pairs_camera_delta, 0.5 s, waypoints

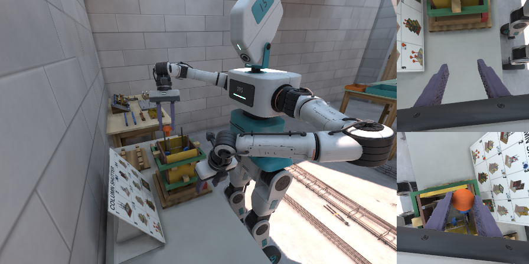R -141 -18 817, 5 99 10, -100 6 -3, 42. L 32 203 676, -17 66 74, 88 -24 41, 60. Base. Camera 1439, -3 -90 -44

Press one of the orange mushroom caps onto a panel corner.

R: position x=+1 y=+17 z=+8 grip=-10 | L: position x=+0 y=+0 z=+0 | base forward=+0 left=+0 turn_left=+0.0
